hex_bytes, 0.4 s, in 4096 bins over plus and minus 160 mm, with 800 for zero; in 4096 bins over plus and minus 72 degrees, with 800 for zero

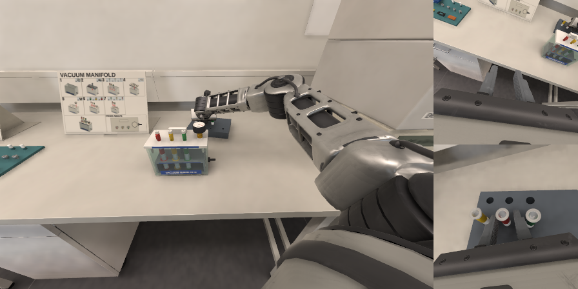R -64 338 676, -6 65 76, 100 0 8, 30. L -401 134 37, -14 62 77, 98 0 18, 32. Base. Head -35 36. Camera 393, 0 59 81, 100 0 0

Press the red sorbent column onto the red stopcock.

8007FF808800800800FFF800800800800800800B56800800800800800
